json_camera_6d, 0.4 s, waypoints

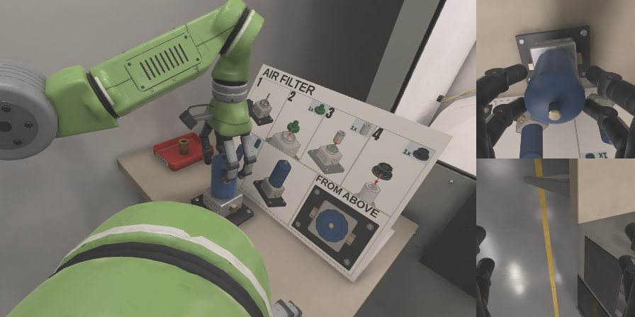R 19 227 273, 19 66 73, 76 -57 31, 126, tips 18 -74 147, 18 74 147, -18 74 147, -18 -74 147. L -27 15 549, -8 81 58, -55 -52 66, 54, tips 19 35 146, 18 -35 147, -18 -35 146, -18 35 146. Base. Camera 1338, 8 -81 -58
{"right": {"position": [0.019, 0.227, 0.273], "rotation": [-0.622, -0.495, 0.607, 0.759, -0.570, 0.314], "gripper": 0.126, "thumb": [0.018, -0.074, 0.147], "index": [0.018, 0.074, 0.147], "middle": [-0.018, 0.074, 0.147], "ring": [-0.018, -0.074, 0.147]}, "left": {"position": [-0.027, 0.015, 0.549], "rotation": [-0.834, 0.263, -0.485, -0.546, -0.521, 0.656], "gripper": 0.054, "thumb": [0.019, 0.035, 0.146], "index": [0.018, -0.035, 0.147], "middle": [-0.018, -0.035, 0.146], "ring": [-0.018, 0.035, 0.146]}, "base": [0.000, 0.000, 0.000]}

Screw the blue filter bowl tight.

{"right": {"position": [0.019, 0.227, 0.272], "rotation": [-0.620, -0.501, 0.604, 0.765, -0.558, 0.322], "gripper": 0.126, "thumb": [0.018, -0.074, 0.147], "index": [0.018, 0.074, 0.147], "middle": [-0.018, 0.074, 0.147], "ring": [-0.018, -0.074, 0.147]}, "left": {"position": [-0.026, 0.015, 0.549], "rotation": [-0.033, 0.579, -0.815, -0.996, -0.086, -0.021], "gripper": 0.055, "thumb": [0.019, 0.035, 0.146], "index": [0.018, -0.035, 0.146], "middle": [-0.018, -0.035, 0.146], "ring": [-0.018, 0.035, 0.146]}, "base": [0.000, 0.000, 0.000]}
